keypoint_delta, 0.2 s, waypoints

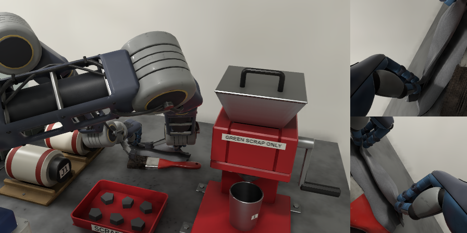R 10 526 851, 5 94 34, -3 -34 94, 0, tips 14 27 104, 18 38 104, 3 38 106, -11 38 103. L -122 545 907, 6 87 48, -46 45 -76, 0, tips 12 -32 105, 18 -42 105, 3 -41 107, -10 -38 103. Camera 580, 0 45 89, 100 -1 0

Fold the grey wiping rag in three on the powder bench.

R499500492500498505500497505t500514495i499493496m501495497r500500500 L500500500498502497502498504t502484494i499509496m501507496r500500500
